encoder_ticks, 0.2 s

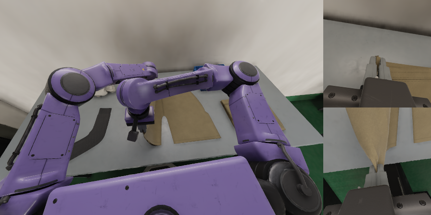R joints 96 17 97 118 -42 -111 140, 300 42 1010, -6 5 -100, -3 -100 -5, 4. L joints 109 -6 42 62 -83 -44 89, 711 -23 930, 68 -5 -73, -7 -100 0, 8. Torso joints 737. Base. Head -9 57. Camera 119 -10 1439, 53 -8 -84, -15 -99 0
3144,2238,3146,3391,1572,789,3639,4,3290,1979,2529,2754,1104,1553,3058,8,737,0,0,2048,1950,2701

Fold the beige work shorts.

3159,2310,3185,3421,1653,770,3614,0,3294,1964,2533,2748,1089,1565,3057,4,738,0,0,2048,1950,2701
